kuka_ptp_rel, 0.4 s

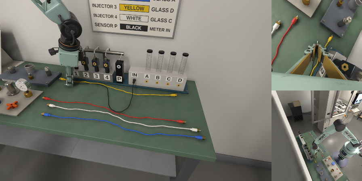R joints 24 43 104 30 38 -162, 774 -211 28, 11 30 -95, 90 37 22, 12. Torso joints 129. Base. Camera 160 -681 508, 78 11 -61, 16 -99 3

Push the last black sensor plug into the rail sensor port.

PTP_REL {A1 0.09, A2 -1.67, A3 0.86, A4 -0.49, A5 -0.06, A6 3.43}
GRIP(0.0)
